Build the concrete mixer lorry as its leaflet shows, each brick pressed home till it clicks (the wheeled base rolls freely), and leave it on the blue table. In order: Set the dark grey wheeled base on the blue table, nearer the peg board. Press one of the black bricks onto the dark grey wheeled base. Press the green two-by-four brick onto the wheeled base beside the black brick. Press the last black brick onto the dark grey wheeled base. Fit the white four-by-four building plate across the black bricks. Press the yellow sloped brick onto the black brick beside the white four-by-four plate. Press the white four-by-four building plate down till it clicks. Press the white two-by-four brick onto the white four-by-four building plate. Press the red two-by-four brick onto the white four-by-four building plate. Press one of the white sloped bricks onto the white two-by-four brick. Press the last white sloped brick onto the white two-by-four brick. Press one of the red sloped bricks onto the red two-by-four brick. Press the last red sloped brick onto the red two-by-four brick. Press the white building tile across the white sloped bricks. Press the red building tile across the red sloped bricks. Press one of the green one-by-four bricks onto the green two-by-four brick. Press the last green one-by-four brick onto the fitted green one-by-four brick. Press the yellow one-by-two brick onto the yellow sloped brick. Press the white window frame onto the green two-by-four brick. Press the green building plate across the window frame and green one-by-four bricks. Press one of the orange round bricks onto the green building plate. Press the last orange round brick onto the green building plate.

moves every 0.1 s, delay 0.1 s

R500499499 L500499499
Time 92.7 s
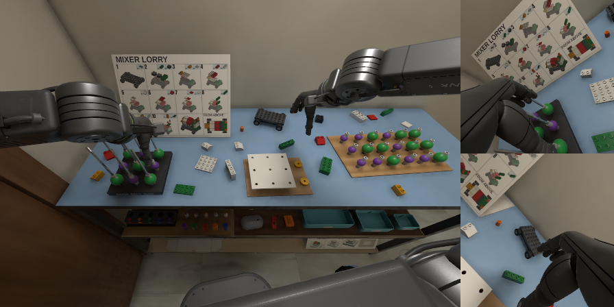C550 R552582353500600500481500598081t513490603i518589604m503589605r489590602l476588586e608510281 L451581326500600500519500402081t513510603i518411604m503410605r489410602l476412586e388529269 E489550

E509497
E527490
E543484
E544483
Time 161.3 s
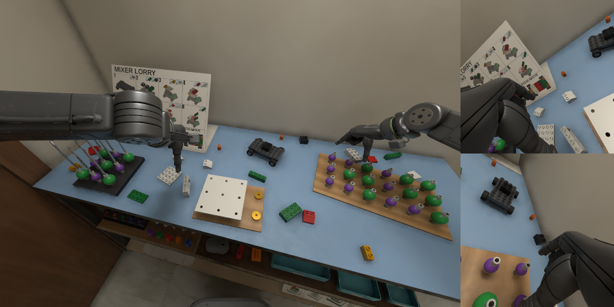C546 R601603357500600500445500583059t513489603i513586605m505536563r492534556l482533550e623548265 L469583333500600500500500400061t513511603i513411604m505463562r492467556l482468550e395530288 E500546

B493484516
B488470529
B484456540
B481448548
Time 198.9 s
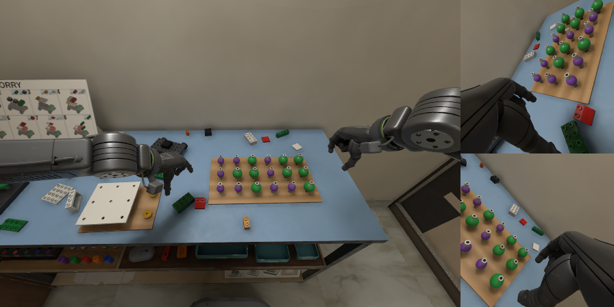C546 R569580327501600500482500598030t513510605i512569605m505536563r492534555l482533550e628545253 L465602324500600500443500418054t513506605i513416605m505463563r492466556l483467550e384541277 E500546

L492542491501514500500
L495528493501510500500
L497515495
L499506497
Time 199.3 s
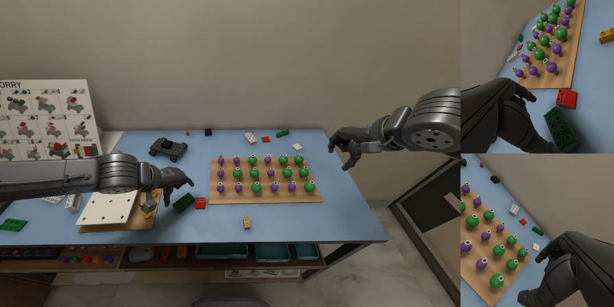C546 R569580327501600500482501598030t513510605i512569605m505536563r492534555l482533550e629545253 L464614321500600500432500427054t513506605i513416605m505463563r492466556l483467550e382547275 E500546

hold
hold
hold
L500507500500500499500
L500516501
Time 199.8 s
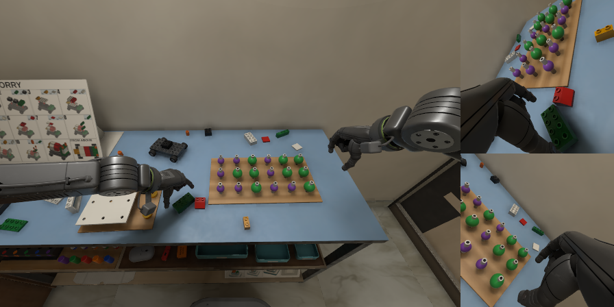C546 R569580327501600500482501598030t513510605i512569605m505536563r492534555l482533550e628545253 L463615321499600500431500428054t513506605i513416605m505463563r492466556l483467550e382548275 E500546

L500523501499500499500
L500525500e505509508
L500521500e504507507
L500515499e502505505
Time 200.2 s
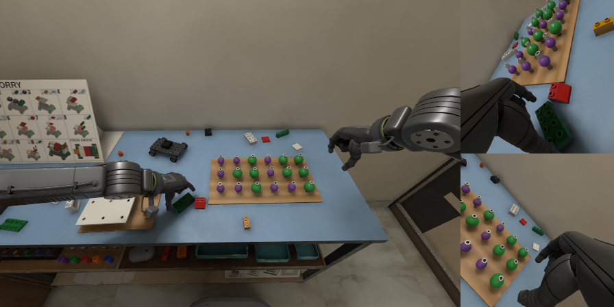C546 R569580327501600500482501598030t513510605i512569605m505536563r492534555l482533550e628545253 L463621322500600499431500428054t513506605i513416605m505463563r492466556l483467550e383551276 E500546

L500509499e502503503
hold
hold
hold
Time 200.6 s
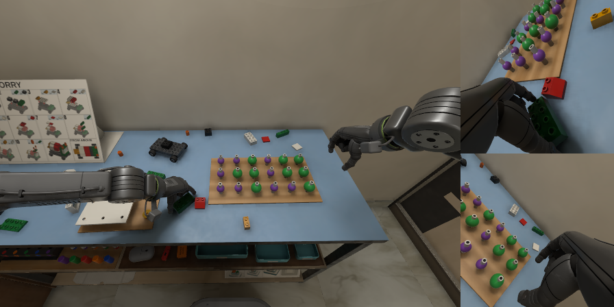C546 R569580327501600500482500598030t513510605i512569605m505536563r492534555l482533550e628545253 L464625321501600499431500428054t513506605i513416605m505463563r492466556l483467550e384552277 E500546

hold
Lt500495500i500506500
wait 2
Lt500497500i500505500
Lt500496500i500506500
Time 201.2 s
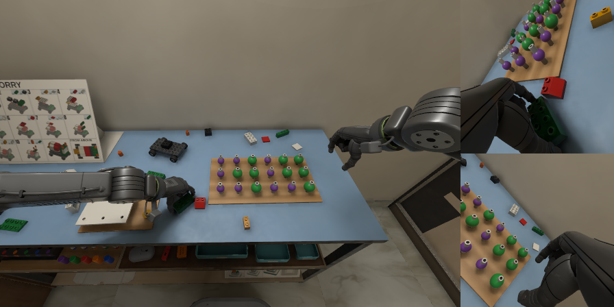C546 R569580327501600500482501598030t513510605i512569605m505536563r492534555l482533550e628545253 L464625321500600499431500428047t513502605i513421605m505463563r492466556l483467550e384552277 E500546

Lt500496500
Lt500496500i500505500
Lt500494500i500507500m500500499r500500499
Lt500486501i500514500m500500497r500500497l500500498
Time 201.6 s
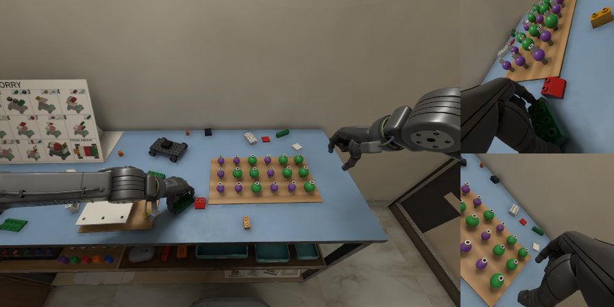C546 R569580327501600500482501598030t513510605i512569605m505536563r492534555l482533550e628545253 L464625322500600499431500428042t513499604i513426605m505463563r492466556l483467550e384552277 E500546

Lt501479500i501520499
Lm500500497
Lt501479499i502521498m500500497r500500498l501500498
Lr500500498
Lm500500497r500500498l501500498
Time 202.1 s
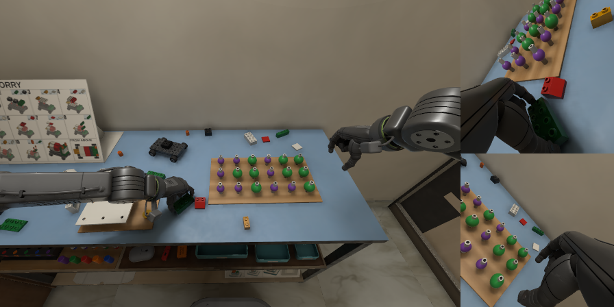C546 R569580327501600500482501598030t513510605i512569605m505536563r492534555l482533550e628545253 L464625322500600499431500428040t513497605i513427606m505463558r492466552l483467547e384552277 E500546

Lr500500498l500500498
hold
Lm500500498r500500498l500500498
L500498499
L500495499m500500498r500500498l500499499
L499482501500499500500
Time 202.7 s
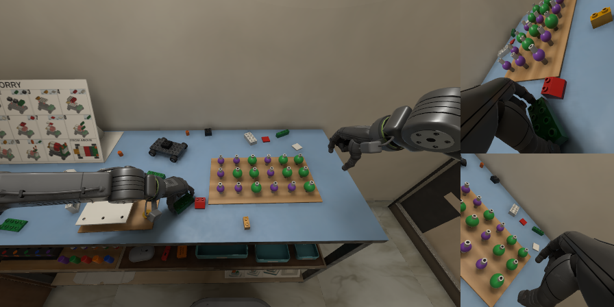C546 R569580327501600500482501598030t513510605i512569605m505536563r492534555l482533550e628545253 L464625321500600499431500428040t513497605i513427606m505463555r492466549l483467544e384552277 E500546

L498463503500497500500m500499498r500499499
L496452514500494500500
L492452529500491500500
L488462545500489500500
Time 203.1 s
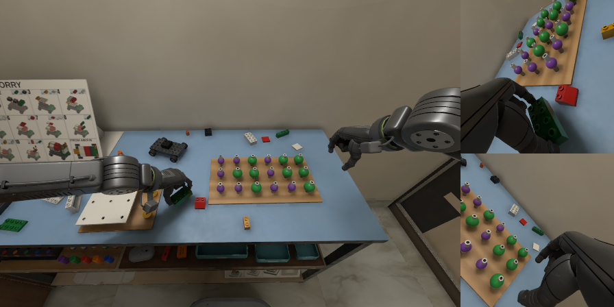C546 R569580327501600500482500598030t513510605i512569605m505536563r492534555l482533550e629545253 L463615324501600500434500425040t513497605i513427606m505462553r492465548l482466544e383548276 E500546

L484475558500487500500r499499499l500499499e511484515
L482485564500487500500e516487521
L481492567501486500500e519492525
L481496568501487500500e522494527
